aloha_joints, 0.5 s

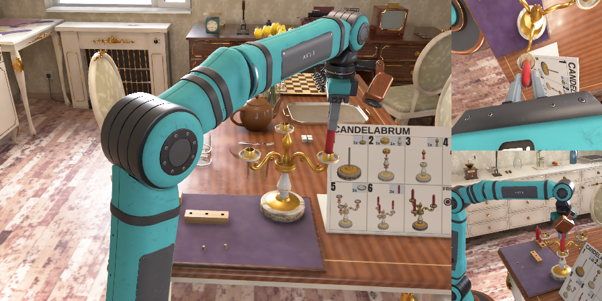R joints 64 6 81 0 93 56, 349 -583 319, 0 0 -100, 86 -50 0, 19. Camera -440 -2 730, 83 -31 -46, -35 -94 0
[1.113, 0.099, 1.411, 0.003, 1.632, 0.985, 0.18]

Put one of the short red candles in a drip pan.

[1.112, 0.096, 1.431, 0.004, 1.615, 0.986, 0.00]
